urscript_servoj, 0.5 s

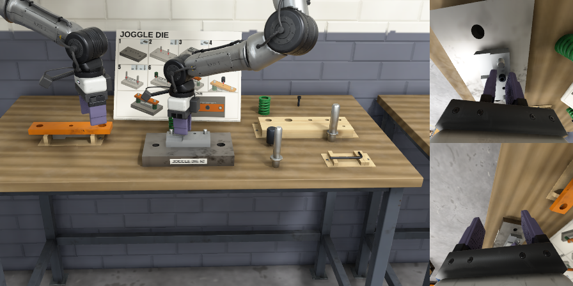R joints -44 34 -29 127 0 -73 123, 55 -224 174, -1 0 -100, -98 -18 1, 70. L joints 29 2 -141 94 18 -71 -166, -15 22 73, 0 1 -100, -83 56 0, 20. Torso joints 712. Base. Camera 1181 -300 636, -85 30 -44, 32 95 2
servoj([-0.7758, 0.5896, -0.5069, 2.2094, 0.0076, -1.2814, 2.1490]) # right
rq_move(65) # right
servoj([0.5066, 0.0317, -2.4601, 1.6467, 0.3095, -1.2431, -2.8965]) # left
rq_move(201) # left
set_torso([0.712])
set_base([0.000, 0.000, 0.0000])

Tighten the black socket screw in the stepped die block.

servoj([-0.7762, 0.5888, -0.5080, 2.2093, 0.0067, -1.2815, 2.1492]) # right
servoj([0.4485, 0.1034, -2.3562, 1.6739, 0.2588, -1.2928, -2.6783]) # left
rq_move(206) # left
